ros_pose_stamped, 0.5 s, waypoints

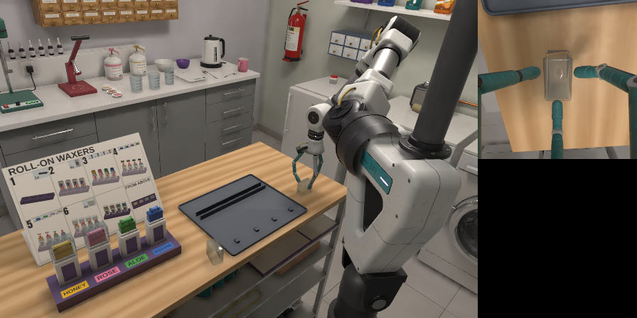R -59 -613 51, 0 0 -100, 1 -100 0, 50, tips 0 -32 199, 27 16 200, -28 16 199. Base. Camera 395 517 811, -13 -86 -49, -99 11 6
pose: {position: {x: -0.0588, y: -0.6128, z: 0.0509}, orientation: {x: -1.000, y: -0.003, z: 0.000, w: 0.001}}
gripper: {position: 0.0504}
thumb: {thumb_x: 0.0000, thumb_y: -0.0317, thumb_z: 0.1994}
index: {index_x: 0.0270, index_y: 0.0157, index_z: 0.1996}
middle: {middle_x: -0.0275, middle_y: 0.0158, middle_z: 0.1992}
base: {forward: 0.0000, left: 0.0000, turn_left: 0.000}

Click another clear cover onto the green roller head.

pose: {position: {x: -0.0588, y: -0.6128, z: 0.0509}, orientation: {x: -1.000, y: -0.003, z: 0.002, w: -0.001}}
gripper: {position: 0.0418}
thumb: {thumb_x: 0.0000, thumb_y: -0.0276, thumb_z: 0.2000}
index: {index_x: 0.0236, index_y: 0.0141, index_z: 0.1996}
middle: {middle_x: -0.0235, middle_y: 0.0133, middle_z: 0.1998}
base: {forward: 0.0002, left: -0.0005, turn_left: 0.001}
